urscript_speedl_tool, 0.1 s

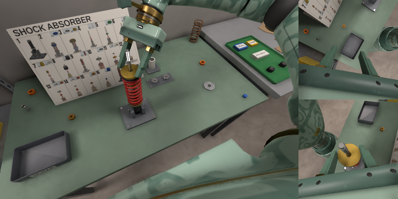R -55 262 276, -40 72 -57, -81 1 58, 55. L -440 181 131, 27 94 23, 64 1 -77, 56. Camera 545, 0 84 55, 100 0 0

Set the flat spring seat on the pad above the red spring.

speedl(in_tool([-0.004, 0.003, 0.002, 0.00, 0.00, 0.00]), a=5) # right
rq_move(83) # right
speedl(in_tool([0.000, 0.000, 0.000, 0.00, 0.00, 0.00]), a=5) # left
rq_move(124) # left
